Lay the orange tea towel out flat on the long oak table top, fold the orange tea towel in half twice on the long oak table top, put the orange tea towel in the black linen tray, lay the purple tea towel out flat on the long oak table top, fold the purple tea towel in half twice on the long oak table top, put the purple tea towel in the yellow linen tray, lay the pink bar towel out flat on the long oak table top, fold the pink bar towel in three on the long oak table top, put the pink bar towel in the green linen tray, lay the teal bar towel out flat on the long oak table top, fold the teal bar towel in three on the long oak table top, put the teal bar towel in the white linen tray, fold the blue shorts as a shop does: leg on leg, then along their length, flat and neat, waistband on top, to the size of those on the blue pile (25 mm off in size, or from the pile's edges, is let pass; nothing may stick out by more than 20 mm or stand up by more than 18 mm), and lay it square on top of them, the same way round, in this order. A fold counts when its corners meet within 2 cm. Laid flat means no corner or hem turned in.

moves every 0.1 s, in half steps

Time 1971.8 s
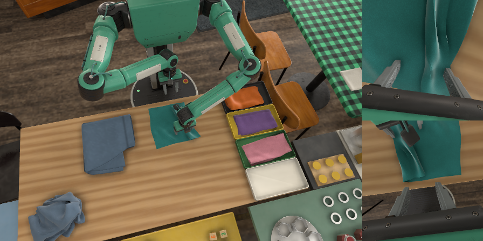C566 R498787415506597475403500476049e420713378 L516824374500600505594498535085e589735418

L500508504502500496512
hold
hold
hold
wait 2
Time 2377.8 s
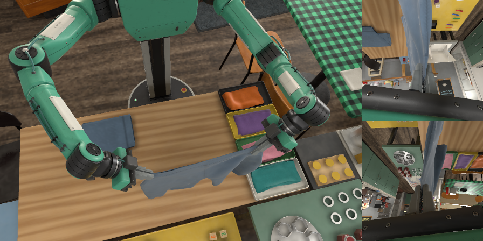C566 R484693284570571497478526594003e392659364 L564693303439572466522474406003e599698404

hold
hold
hold
hold
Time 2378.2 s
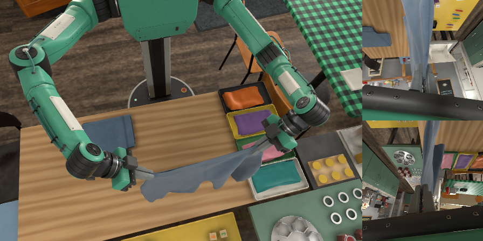C566 R484693284570571497478526594003e392659364 L564693303439572466522474406003e599698404

hold
R496514504 L501512506
R495534506 L501530508
R495544506e503520494 L501540508
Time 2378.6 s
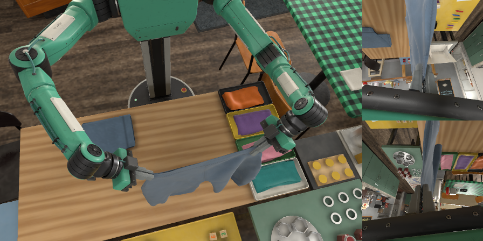C566 R484697285570571497478526594003e391661363 L564697303439572466522474406003e600701404

R495542506e505516494 L501540506
R495542506e503520494 L503542508
R495540510e501522494 L503538512
R492530521496500500500e486516501 L500530522498500500500
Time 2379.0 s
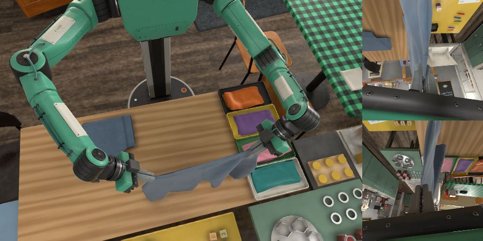C566 R484707285570571497478526594003e390664363 L564706304439572466522474406003e601707407

R489520533494500499500e473510507 L497520534494500499500
R486514539494500499500e469504511 L494512542492500499500
R486512541494500499500 L494512544494500499500
R488512539494500499500 L494512540494500499500
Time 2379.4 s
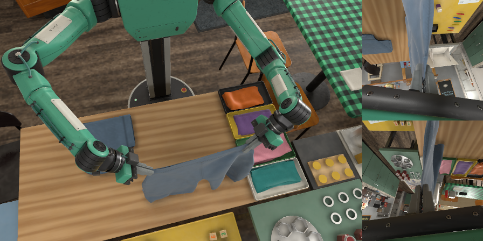C566 R482711292571570494478530593003e382665366 L562711311440571463522470407003e605715413

R488514537494500499500 L494514538494500499500
R487514535494500499500 L494514538494500499500
R486514537494500499500 L496514540494500499500
R488514543494500499500e472498515 L494516544494500499500
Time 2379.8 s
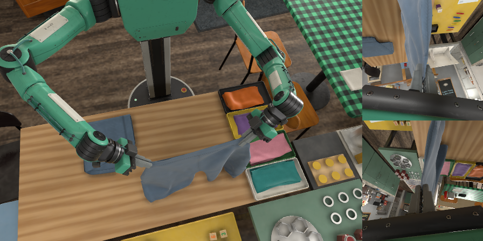C566 R480715299572569492478533592003e375666370 L561715318441570460522466408003e609721420

R488516545494500499500 L493518546494500499500
R488518545494500499500 L495518546
R488522543 L496518544496500502500
R486522543496502502500 L494518544494500499500
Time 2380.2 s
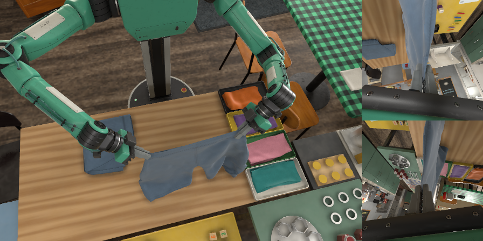C566 R479719308572568489478537590003e368666374 L559719327441569458522463409003e612727428

R486522543494502501500 L496518544494502499500e518516540
R486520545494500499500 L495520546496502500500
R486520543496500500500 L495522546496500500500
R484524541496500500500e481504514 L496524542494500499500
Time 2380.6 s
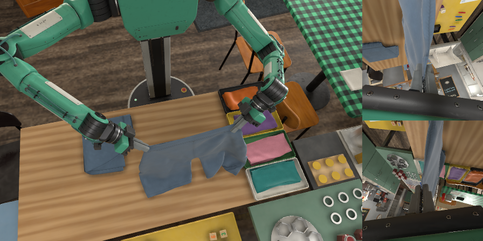C566 R477724317572568487479540589003e362667377 L557725335442568456521460411003e616731437

R486526537494500499500 L496524538
R487528535 L494524538496500500500
R487528535496500500500 L494526538494500499500
R488528537496500500500 L494526538
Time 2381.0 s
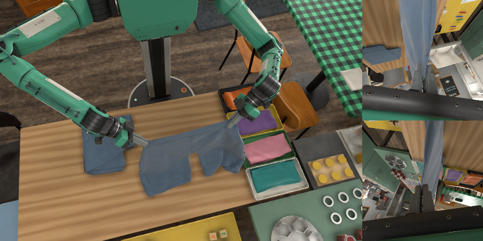C566 R475730324573566485479543588003e358669380 L556731342442567454520457412003e618736445

R488528537496502502500 L494526538496500500500
R488528537494502501500e491496509 L496524536496500500500
R488528537494500499500e491498509 L496526536494500499500
R489526535496500500500 L494526536
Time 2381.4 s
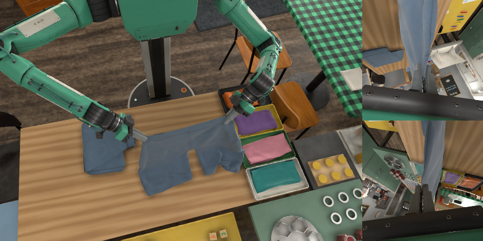C566 R473737331573566483479546586003e356669383 L554737349443566452520454413003e620739453

R489526535496500500500 L492524537496500500500
R489528535496502500500e491510507 L492524537494500499500
R488528537496502500500e487520509 L492526537
R488528537496500500500e485526511 L494526538496500500500
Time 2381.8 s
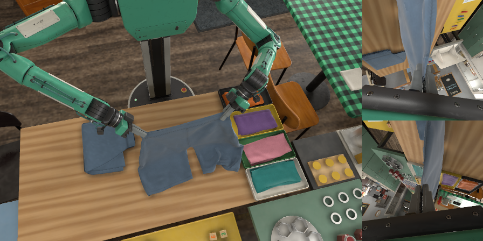C566 R472743338574565481480548585003e353671385 L552743356443565450520452415003e621742462

R489526535494500499500e487528511 L494524538494500499500
R490530535e485536513 L494528540
R490528535496500500500e483536514 L494526540496500500500
R488526537496500500500 L494524538496500500500
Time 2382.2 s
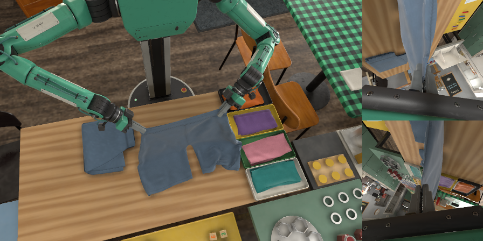C566 R470750345574564479480551584003e350678388 L550750363443564448520449416003e622744471

R487522535494502499500 L495520534494500499500
R492514523 L496512524
hold
R498500504500500500500
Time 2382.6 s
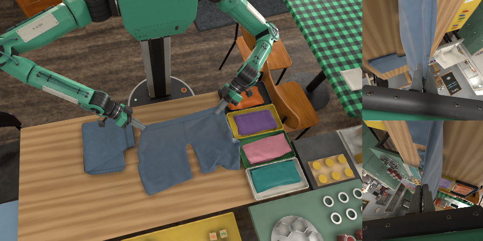C566 R469753349575563477481553582003e347681390 L549753368444563446520447417003e622744476

R498498502 L504498502500500500500
L502496504
hold
hold
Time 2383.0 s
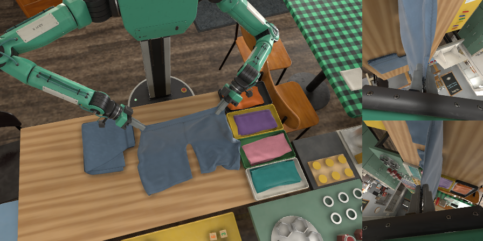C566 R469753349575562478480553582003e347681390 L549753367444563447520447417003e622744476

R496498504
hold
hold
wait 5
R498498502
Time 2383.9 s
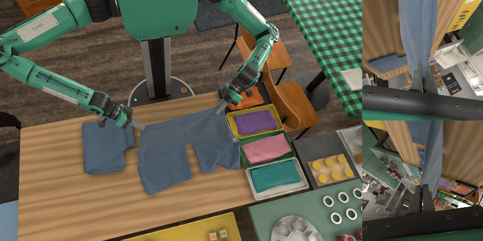C566 R469753349575562478480553582003e347681390 L549753367444563447520447417003e622744476

R498498500 L504496502 B499500500
R498498498 L504496498 B498500500
R498496498 L504496496 B496500500
R499496494 L504496496 B495500500
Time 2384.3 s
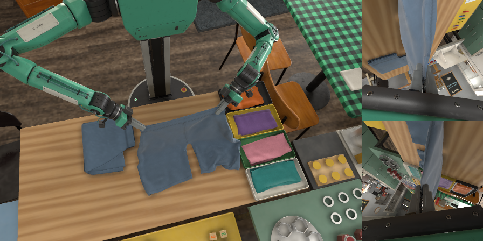C566 R469753349575562478480553583003e348680390 L549753367444563447520447417003e622744476

R499496492 L505494494 B494500500
R501498488 L505494490 B493500500
R501498486 L505496486 B491500500
R502496484 L508496485 B490500500
